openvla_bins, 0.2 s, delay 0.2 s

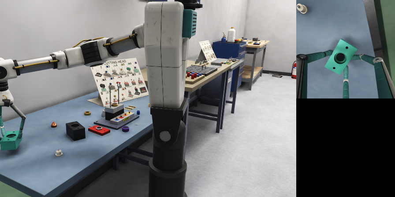R -587 160 1084, -3 96 29, -98 3 -22, 51, tips 0 -49 199, 17 14 198, -21 13 198. Base. Camera 548, 3 -96 -29

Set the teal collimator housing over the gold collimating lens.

153 105 147 127 139 132 52 128 128 128 128 128 128 128 128 128 128 128 128
